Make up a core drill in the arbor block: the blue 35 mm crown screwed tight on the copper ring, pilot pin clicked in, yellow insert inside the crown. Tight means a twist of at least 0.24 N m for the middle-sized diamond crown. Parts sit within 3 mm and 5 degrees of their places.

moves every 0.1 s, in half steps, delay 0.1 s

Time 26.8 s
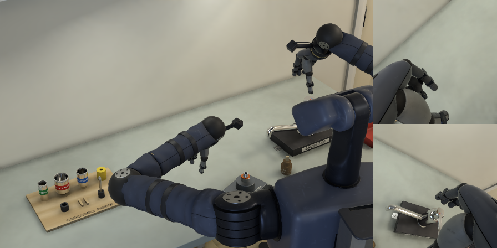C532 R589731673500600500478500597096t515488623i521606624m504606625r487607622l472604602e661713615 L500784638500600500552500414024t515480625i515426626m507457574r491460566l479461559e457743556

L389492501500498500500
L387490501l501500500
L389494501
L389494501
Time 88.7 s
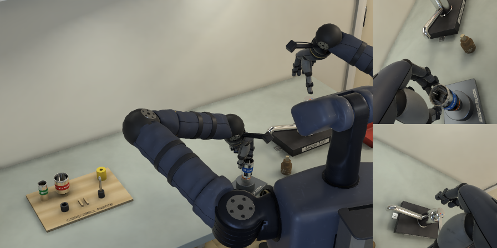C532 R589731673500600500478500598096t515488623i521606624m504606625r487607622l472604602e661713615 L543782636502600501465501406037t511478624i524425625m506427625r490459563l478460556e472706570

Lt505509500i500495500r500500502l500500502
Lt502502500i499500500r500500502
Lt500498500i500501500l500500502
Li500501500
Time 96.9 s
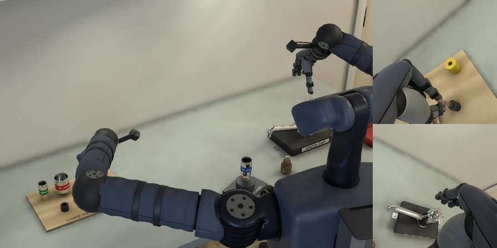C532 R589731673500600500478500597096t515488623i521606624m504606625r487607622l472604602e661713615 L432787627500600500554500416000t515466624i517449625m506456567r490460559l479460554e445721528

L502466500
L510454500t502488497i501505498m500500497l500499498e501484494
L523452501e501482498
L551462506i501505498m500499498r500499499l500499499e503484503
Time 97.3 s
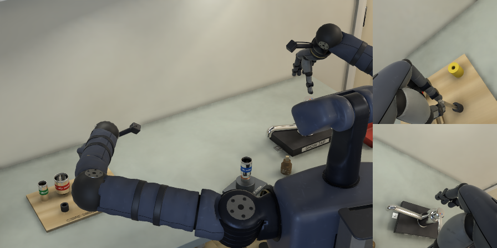C532 R589731673500600500478500597096t515488623i521606624m504606625r487607622l472604602e661713615 L434778627500600500554500416000t515467625i517449625m506456564r490459557l478459552e446718527

L579474509500500498500e504484509
L595478510
L599476511r499498499
L603476508500502500500
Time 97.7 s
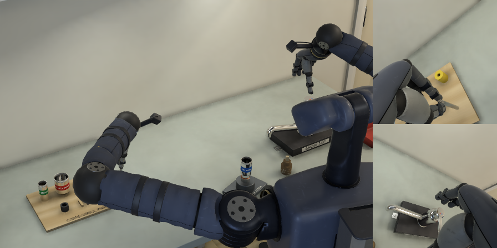C532 R589731673500600500478500597096t515488623i521606624m504606625r487607622l472604602e661713615 L453773629500600500554500416000t515467625i517449625m506455563r490458556l478458551e447715530

L604476505e512478532
L607478507e519468543
L607476509
L607478509
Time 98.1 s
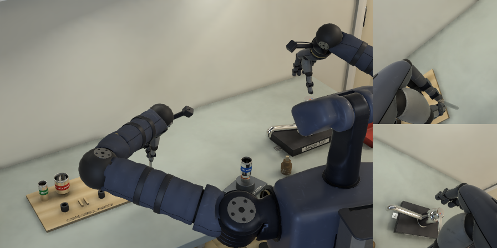C532 R589731673500600500478500597096t515488623i521606624m504606625r487607622l472604602e661713615 L473769631500600500553500415000t515467625i517449625m506455563r489457556l478458551e449711536

L605480507
L603478508500502500500e534468555
L603476508e541464558
L606474511e548466560
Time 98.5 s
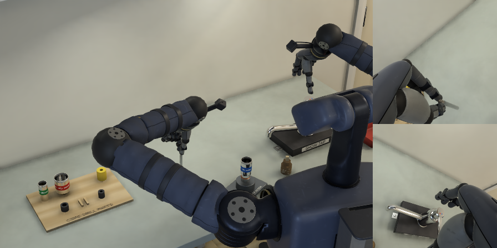C532 R589731673500600500478500597096t515488623i521606624m504606625r487607622l472604602e661713615 L498763633500600500552501415000t515467625i517449625m506455563r489457556l478458551e458703551

L608476512500502498500e555470563
L608476512e560470561
L605476509e566470560
L602476506
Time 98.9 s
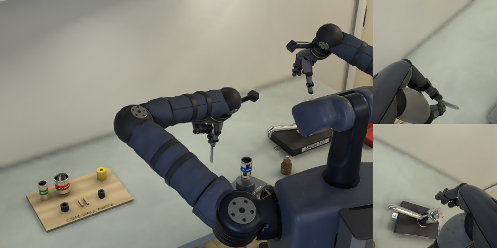C532 R589731673500600500478500598096t515488623i521606624m504606625r487607622l472604602e661713615 L519759635500600500552500414000t515467625i517449625m506455563r489457556l478458551e467698562

L596480505500502500500
L581484505
L565490505
L542502504t503488496i501504498e536492520
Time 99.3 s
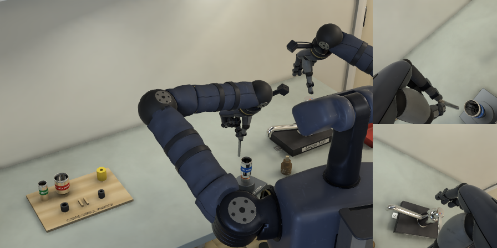C532 R589731673500600500478500597096t515488623i521606624m504606625r487607622l472604602e661713615 L540755636500600500551500414000t515467625i517449625m506455563r489457556l478458551e484693574

L523512503
L510508500
hold
L500500500
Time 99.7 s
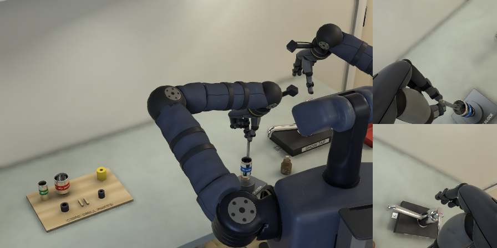C532 R589731673500600500478500597096t515488623i521606624m504606625r487607622l472604602e661713615 L543756636500600500551500414000t516466624i517449625m506455563r489457556l478458551e487693576

hold
L498504500
L499520502
L497538503502500501500
L496554501
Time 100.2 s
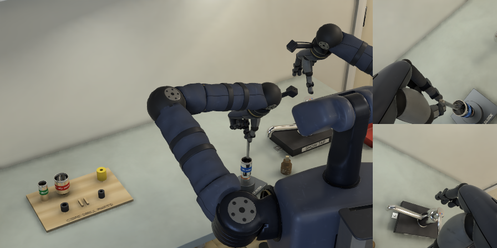C532 R589731673500600500478500597096t515488623i521606624m504606625r487607622l472604602e661713615 L543758637500600500551500414000t516466624i517449625m506455563r489457556l478458551e486694576

L496558501502500501500
L498548500
L500534500
L502524500e503506505
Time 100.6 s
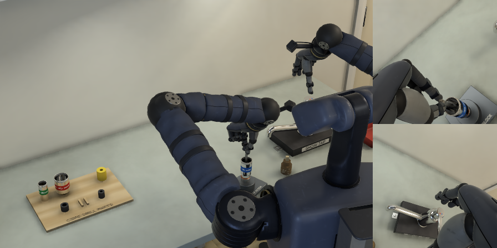C532 R589731673500600500478500597096t515488623i521606624m504606625r487607622l472604602e661713615 L542769637499600502551502414000t516466624i517449625m506455563r489457556l478458551e486699579

L502518500
hold
L500502498
hold
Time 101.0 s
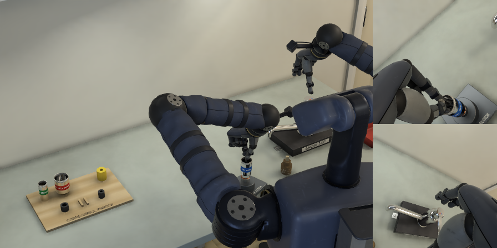C532 R589731673500600500478500597096t515488623i521606624m504606625r487607622l472604602e661713615 L543773637499600502551502414000t516466624i517449625m506455563r489457556l478458551e487700580

hold
L500502500t502484495i501506497
L500504500t502477491i502513493m500500501r500500501
L500508500t503474490i503516492
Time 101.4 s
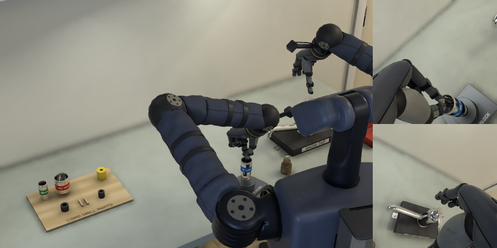C532 R589731673500600500478500597096t515488623i521606624m504606625r487607622l472604602e661713615 L543773637499600502551502414000t516466624i517449625m506455563r489457556l478458551e487701580

L500510500t503475490i504521490m501500500
L500510500i504523490m500500499r500500499
L500510500t503479492
L500512500i505525489
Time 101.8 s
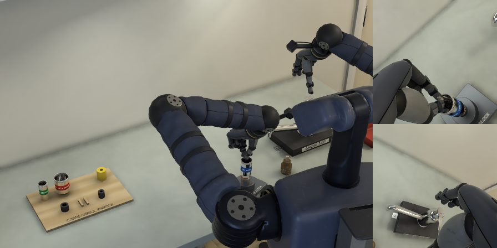C532 R589731673500600500478500597096t515488623i521606624m504606625r487607622l472604602e661713615 L543775637499600502551502414000t516461623i516446626m507455563r490457556l478458551e487701580

L500516500
L500518500
L500518500i505523489
hold
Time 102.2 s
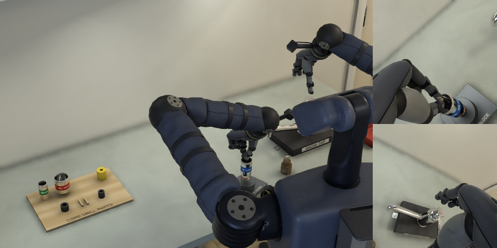C532 R589731672500600500478500597096t515488623i521606624m504606625r487607622l472604602e661713615 L543775637499600503551503414000t516462624i516447626m506455563r490457556l478458551e487702580

hold
hold
hold
L500510500t501489496i502512496
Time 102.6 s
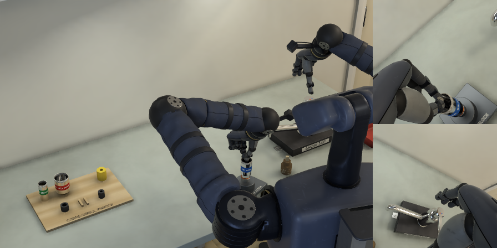C532 R589731673500600500478500597096t515488623i521606624m504606625r487607622l472604602e661713615 L543776637499600503551503414000t516462624i516447626m506455563r490457556l478458551e487702580

L500506498t500499500i500501500
L500492500t500502500i500499500
L498476500t500502500i500498500
L499466502t501503499i500497499
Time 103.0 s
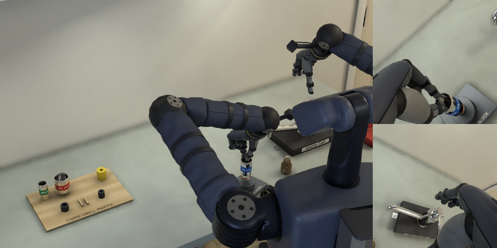C532 R589731673500600500478500598096t515488623i521606624m504606625r487607622l472604602e661713615 L543774637499600502551502414000t515465624i516445626m506455563r490457556l478458551e487701580

L500468500t500507500i498489500m500500502r500501502l500501501
L500482498t500509501i499488500m500503504r501503503l500500503
Lt499506501i499491500m500500505r500502506l500501503e501490496
Lm500500503r500501504l501502506
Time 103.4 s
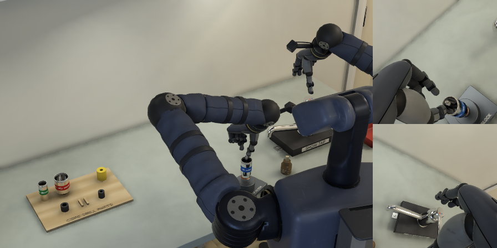C532 R589731673500600500478500597096t515488623i521606624m504606625r487607622l472604602e661713615 L543769637499600502551502414013t515473625i515434626m506457567r490460560l478459554e487699579

Lm500498505
L500500498502500501500r500500502l500500503
L503496495512500505500r500500502l500500502
L507490494519500512500m500500502r500500502
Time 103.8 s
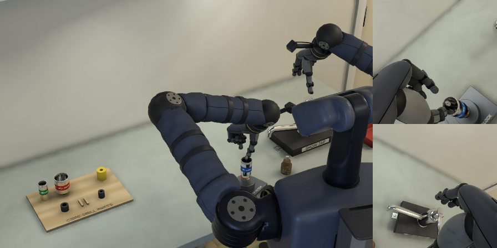C532 R589731673500600500478500597096t515488623i521606624m504606625r487607622l472604602e661713615 L543769637498600506551506414015t515474625i515432626m506455571r490460563l478460558e487698579

L508488492524500515500r500500502
L506488492527500516500r500500502
L506490492525500517500m500501501l501500500
L506492492522500513500r500500501
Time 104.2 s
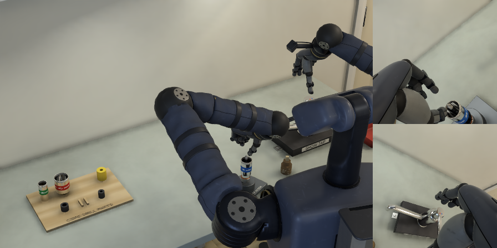C532 R589731673500600500478500597096t515488623i521606624m504606625r487607622l472604602e661713615 L544767636486596524549527417015t515474625i515432626m506456573r490460565l478461559e492695580

L503494495515500509500m500501501
L500498498m500500501
Le506494501
hold
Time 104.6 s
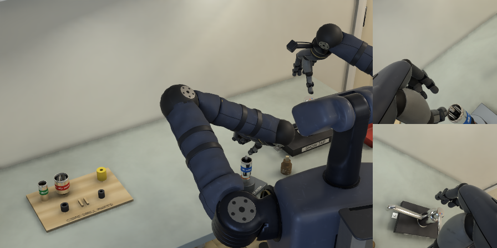C532 R589731673500600500478500597096t515488623i521606624m504606625r487607622l472604602e661713615 L544766636483594530548535419015t515474625i515432626m506457574r490460566l479461559e494695581

hold
hold
Lt515493500i500489501m500501504r500500501
Lt540476492i499462496m498491530r500500517l500501506
Lt549457476i507440483m496449551r496473548l496493529
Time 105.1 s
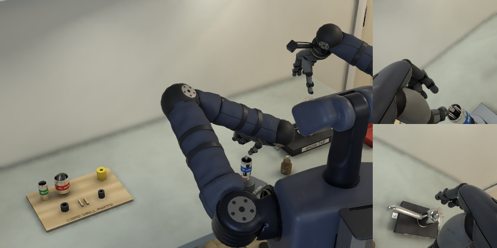C532 R589731673500600500478500597096t515488623i521606624m504606625r487607622l472604602e661713615 L544766636483594530548535419014t525470625i515425626m506457578r490460567l479461560e495694581

Lt534445461i508445475m497405531r493421545l487459544
Lt501445457i508467480m500408498r493403513l479423521
Lt490466473i506488490m502448480r497428482l484430496
Lt493487489i504494493r500478488l496460482
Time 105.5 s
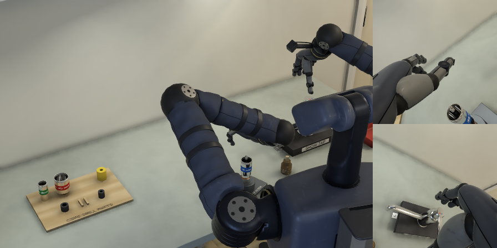C532 R589731673500600500478500597096t515488623i521606624m504606625r487607622l472604602e661713615 L544766636483594530548535419030t566405580i523361602m503360614r483373612l460401603e495694581

Lt499502502i499507506m500501500r500497498l501489491
Lt498514510i492536523m499542518r501520512l502504503
Lt488527513i491569528m500588502r504570510l506541516
Lt476538507i496576514m502591464r507592474l514574497
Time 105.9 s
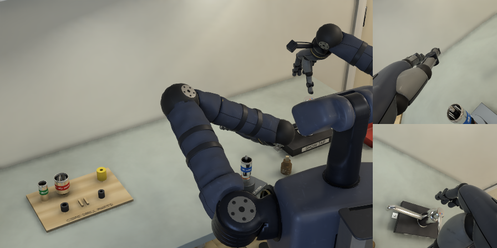C532 R589731673500600500478500597096t515488623i521606624m504606625r487607622l472604602e661713615 L544766636483594530548535419011t558408584i519383619m503382623r484377613l461385593e495694581

Lt468541495i500554500m503554453r506567450l515567468
Lt476530494i501525496m502515471r503524456l503536458
Lt487514496m501502492l504507475
Lt493506497i499498501m500500495r500500494l504500492
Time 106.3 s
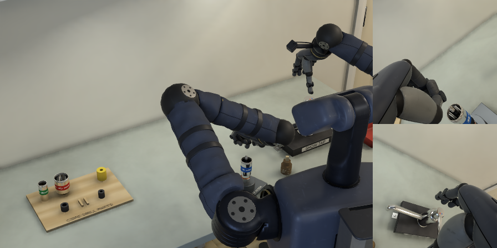C532 R589731673500600500478500597096t515488623i521606624m504606625r487607622l472604602e661713615 L544766636483594530548535419000t529452586i518454624m506457580r490460569l475462565e495694581

L500502500m500500495l502500497
L498516500t498502499i500501500
L498528500t499501498
L498530500t499501498
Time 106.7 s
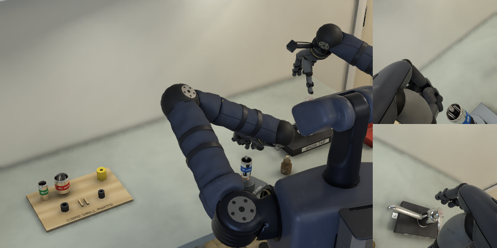C532 R589731673500600500478500597096t515488623i521606624m504606625r487607622l472604602e661713615 L544767636483594530548535419000t523456583i517452625m506457575r490460566l478462560e495695581

L500526500t499500498
L500518500
L500514498t499499499
L501512496
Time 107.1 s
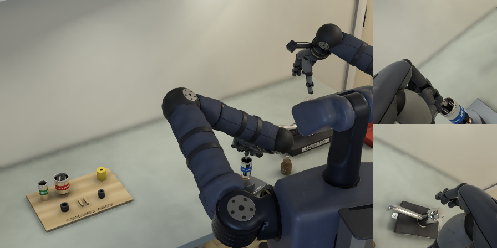C532 R589731673500600500478500597096t515488623i521606624m504606625r487607622l472604602e661713615 L544773636483594530548535419000t522456581i517453624m506457574r490460566l478462560e495699583

L503516495
hold
hold
hold
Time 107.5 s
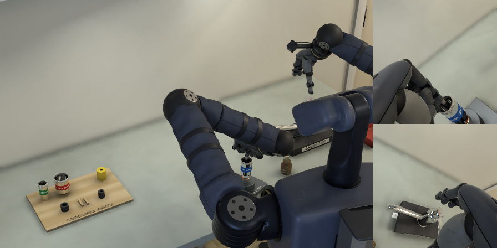C532 R589731673500600500478500597096t515488623i521606624m504606625r487607622l472604602e661713615 L544773635483594531548535420000t521456581i517452625m506457574r490460566l478462560e496699584

L498502499e501492498
L498490499
L500480500
L502474501
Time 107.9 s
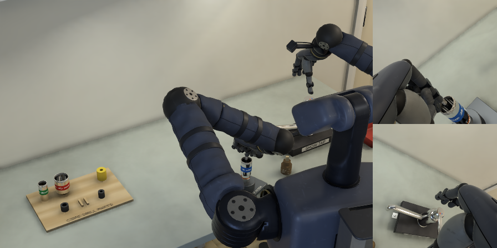C532 R589731673500600500478500598096t515488623i521606624m504606625r487607622l472604602e661713615 L544771635483594530548534419000t521456580i517453624m506457574r490460566l478462560e495697583

L500472500
L500474500
L500484500
hold
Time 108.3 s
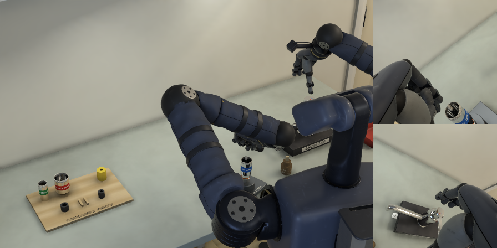C532 R589731673500600500478500597096t515488623i521606624m504606625r487607622l472604602e661713615 L544766635483594530548535419000t521456580i517453624m506457574r490460566l478462560e495695581

hold
hold
L480502501498500499500
L458504504e464498480
L432510509495500497500e445500468
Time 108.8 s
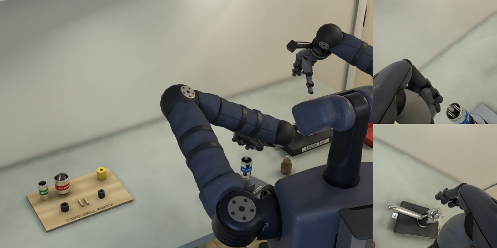C532 R589731673500600500478500597096t515488623i521606624m504606625r487607622l472604602e661713615 L542767636483594529548533419000t521456580i517453624m506457574r490460566l478462560e491695579

L412514509495502497500e430508460
L400516510493502496500e420512450
L396516511493502496500e423516445
L396516513493500496500e428518443
